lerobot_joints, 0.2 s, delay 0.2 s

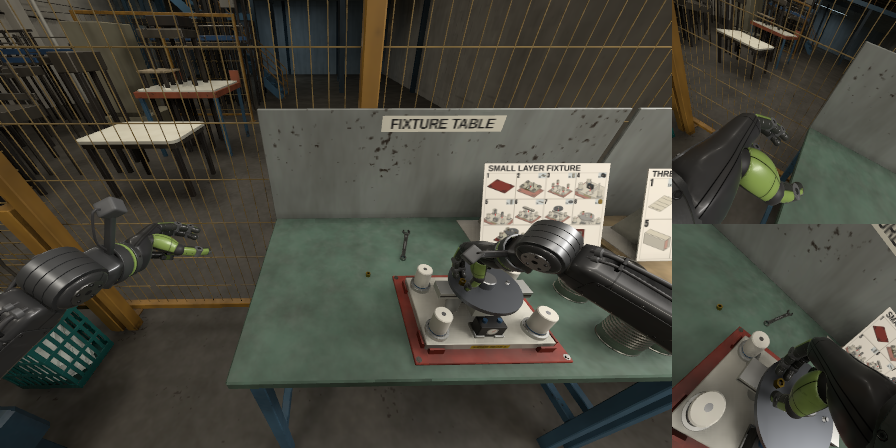R joints 53 67 -49 116 56 -72 39, 488 -301 140, 0 -1 -100, 100 8 -1, 21, tips 15 29 125, 24 65 125, 7 65 125, -10 40 65, -21 39 59. L joints 14 63 -4 125 42 -59 100, 517 304 233, 54 -61 -57, -74 -67 1, 63, tips 15 -8 124, 24 -86 126, 6 -86 125, -10 -40 66, -21 -39 59. Torso joints 439. Base. Camera 109 0 583, 80 0 -60, 0 -100 0
{"right_j1.pos": 52.9, "right_j2.pos": 66.5, "right_j3.pos": -49.4, "right_j4.pos": 115.5, "right_j5.pos": 56.5, "right_j6.pos": -72.4, "right_j7.pos": 39.3, "right_grip.pos": 22, "right_thumb_x.pos": 15.1, "right_thumb_y.pos": 28.7, "right_thumb_z.pos": 124.6, "right_index_x.pos": 24.0, "right_index_y.pos": 65.1, "right_index_z.pos": 125.0, "right_middle_x.pos": 6.5, "right_middle_y.pos": 64.8, "right_middle_z.pos": 125.5, "right_ring_x.pos": -9.6, "right_ring_y.pos": 40.4, "right_ring_z.pos": 65.4, "right_little_x.pos": -21.5, "right_little_y.pos": 38.7, "right_little_z.pos": 59.2, "left_j1.pos": 14.1, "left_j2.pos": 63.1, "left_j3.pos": -3.9, "left_j4.pos": 124.8, "left_j5.pos": 42.4, "left_j6.pos": -58.8, "left_j7.pos": 99.9, "left_grip.pos": 66, "left_thumb_x.pos": 14.9, "left_thumb_y.pos": -7.8, "left_thumb_z.pos": 124.2, "left_index_x.pos": 24.0, "left_index_y.pos": -86.0, "left_index_z.pos": 125.7, "left_middle_x.pos": 6.4, "left_middle_y.pos": -85.9, "left_middle_z.pos": 125.3, "left_ring_x.pos": -9.8, "left_ring_y.pos": -40.2, "left_ring_z.pos": 66.1, "left_little_x.pos": -21.2, "left_little_y.pos": -38.5, "left_little_z.pos": 59.1, "t1.pos": 439.3, "forward.pos": 0.0, "left.pos": 0.0, "turn_left.pos": 0.0}

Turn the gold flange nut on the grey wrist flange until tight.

{"right_j1.pos": 54.2, "right_j2.pos": 66.1, "right_j3.pos": -47.4, "right_j4.pos": 100.0, "right_j5.pos": 90.3, "right_j6.pos": -66.5, "right_j7.pos": -21.2, "right_grip.pos": 22, "right_thumb_x.pos": 15.0, "right_thumb_y.pos": 28.2, "right_thumb_z.pos": 124.4, "right_index_x.pos": 24.3, "right_index_y.pos": 65.4, "right_index_z.pos": 125.5, "right_middle_x.pos": 6.5, "right_middle_y.pos": 65.1, "right_middle_z.pos": 125.7, "right_ring_x.pos": -9.6, "right_ring_y.pos": 40.4, "right_ring_z.pos": 66.2, "right_little_x.pos": -21.3, "right_little_y.pos": 38.7, "right_little_z.pos": 59.2, "left_j1.pos": 14.3, "left_j2.pos": 63.0, "left_j3.pos": -4.1, "left_j4.pos": 124.7, "left_j5.pos": 42.3, "left_j6.pos": -58.8, "left_j7.pos": 99.8, "left_grip.pos": 66, "left_thumb_x.pos": 15.0, "left_thumb_y.pos": -8.1, "left_thumb_z.pos": 124.2, "left_index_x.pos": 24.0, "left_index_y.pos": -86.2, "left_index_z.pos": 125.7, "left_middle_x.pos": 6.4, "left_middle_y.pos": -85.3, "left_middle_z.pos": 125.3, "left_ring_x.pos": -9.9, "left_ring_y.pos": -40.2, "left_ring_z.pos": 66.0, "left_little_x.pos": -20.8, "left_little_y.pos": -38.6, "left_little_z.pos": 58.9, "t1.pos": 439.3, "forward.pos": 0.0, "left.pos": 0.0, "turn_left.pos": 0.0}
